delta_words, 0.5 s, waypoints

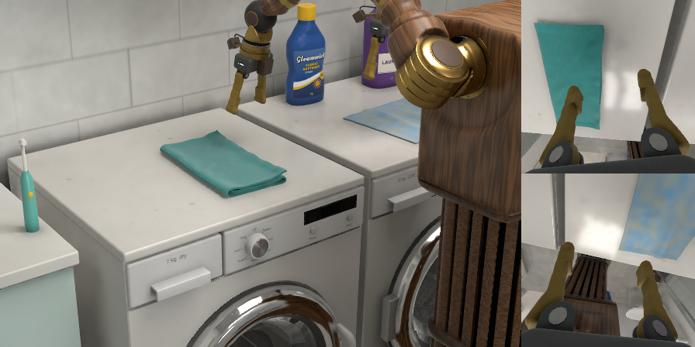R 294 591 1950, 0 100 0, 80 0 59, 100. L -34 655 1904, -16 98 9, 62 3 79, 89. Camera 1628, 0 40 92, 100 0 0

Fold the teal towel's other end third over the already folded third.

R right 0 tipaway 0 L right 64 up 45 near 107 tipnear 5 cw 10 tipright 8 open 11
